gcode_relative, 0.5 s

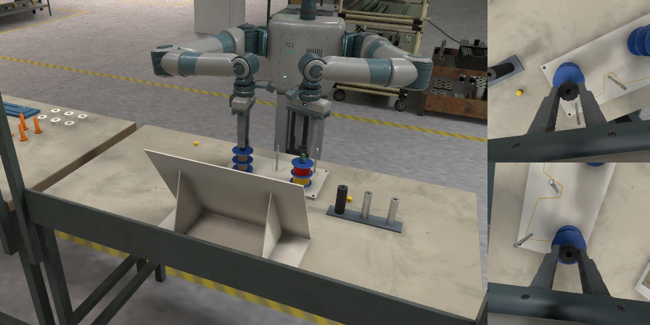R 585 -151 130, 0 0 -100, 100 -7 0, 34. L 628 55 153, 0 0 -100, -48 -88 0, 34. Base. Camera 1898 99 787, -86 -16 -48, -20 98 2

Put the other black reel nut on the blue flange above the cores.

T1 G91 G1 X0.9 Y-0.3 Z0.9 A0.0 B0.0 C2.0 S47.4
T2 G91 G1 X0.0 Y0.0 Z0.0 A0.0 B0.0 C0.0 S24.6
